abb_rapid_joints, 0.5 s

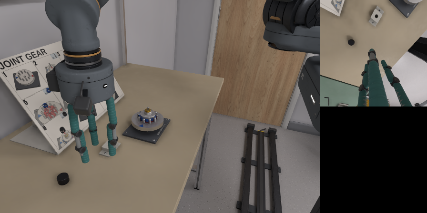R joints 9 -48 55 75 -15 59 38, 568 263 128, 0 0 -100, -26 -97 0, 52. Torso joints 882. Base. Camera 303 580 464, 30 -81 -50, -93 -36 2
MoveAbsJ [9.1,-48.0,54.7,75.4,-15.4,58.5,38.0], vmax, fine, tool0;
g_MoveTo 51.6;
Set_torso [882.1];
Set_base [0.0,0.0,0.0];

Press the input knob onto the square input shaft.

MoveAbsJ [9.2,-48.1,54.6,75.5,-15.3,58.4,38.0], vmax, fine, tool0;
Set_base [0.0,31.1,0.1];
